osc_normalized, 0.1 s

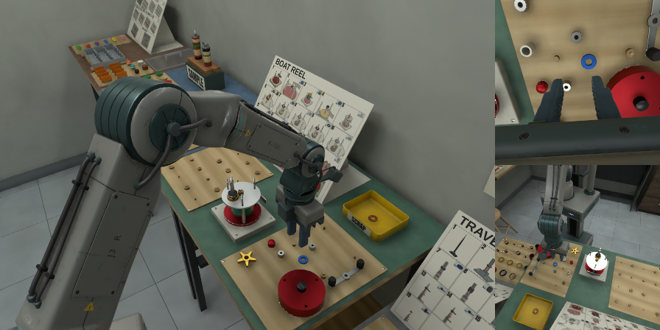R 532 273 73, -1 0 -100, 21 -98 0, 33. Camera 266 -257 731, 23 76 -61, 94 -33 -5

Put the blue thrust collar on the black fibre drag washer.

[0.013, -0.018, -0.045, 0.000, 0.000, 0.000, 0.40]
